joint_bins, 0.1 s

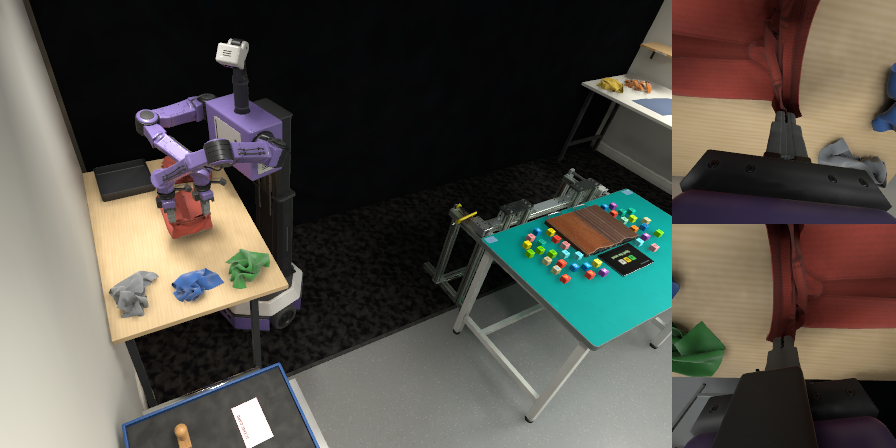R joints 93 7 74 111 -69 -87 135, 314 73 936, 1 2 -100, -9 -100 -2, 3. L joints 117 10 47 100 99 61 -147, 453 32 935, 0 2 -100, 37 93 1, 2. Torso joints 811. Base. Camera 1033 1496 2219, -56 -51 -65, -72 69 8

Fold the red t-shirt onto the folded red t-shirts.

133 137 129 140 128 130 132 4 132 122 131 126 130 134 131 0 128 128 128 128
